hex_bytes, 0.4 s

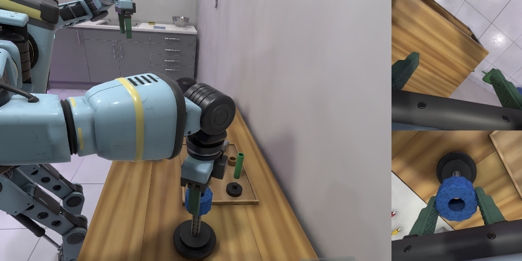R 33 373 360, 1 100 0, 33 0 94, 55. L -282 161 1051, 0 100 0, -45 0 89, 110. Base. Camera 518, 3 50 86, 100 -7 0

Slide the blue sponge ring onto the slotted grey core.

7FD7FA96880080080096D800800800800800800000800800800
